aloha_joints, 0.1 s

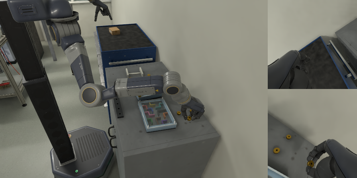R joints 79 53 -51 64 51 -66 -20, 475 -609 86, 0 -1 -100, 96 -27 0, 12, tips 15 33 124, 24 59 125, 6 61 125, -10 43 56, -22 42 51. L joints 87 93 -65 122 87 -77 30, 402 290 302, 0 0 -100, -99 12 0, 71, tips 15 12 123, 15 -104 124, 6 -44 74, -10 -41 66, -21 -39 60. Torso joints 690. Base. Camera 17 -979 643, 36 72 -60, 90 -45 0
[1.522, 1.619, -1.141, 2.129, 1.526, -1.345, 0.525, 0.74, 0.015, 0.012, 0.123, 0.015, -0.104, 0.124, 0.006, -0.044, 0.074, -0.010, -0.041, 0.066, -0.021, -0.039, 0.060, 1.376, 0.924, -0.883, 1.124, 0.882, -1.148, -0.341, 0.12, 0.015, 0.033, 0.124, 0.024, 0.059, 0.125, 0.006, 0.061, 0.125, -0.010, 0.043, 0.056, -0.022, 0.042, 0.051, 0.690, 0.000, 0.000, 0.000]

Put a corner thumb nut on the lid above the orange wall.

[1.522, 1.619, -1.141, 2.129, 1.526, -1.345, 0.525, 0.74, 0.015, 0.013, 0.123, 0.015, -0.106, 0.124, 0.006, -0.044, 0.075, -0.010, -0.041, 0.066, -0.021, -0.039, 0.060, 1.412, 0.918, -0.876, 1.135, 0.988, -1.209, -0.528, 0.00, 0.016, 0.042, 0.121, 0.023, 0.054, 0.124, 0.006, 0.057, 0.123, -0.010, 0.043, 0.056, -0.021, 0.041, 0.051, 0.690, 0.000, 0.000, 0.000]
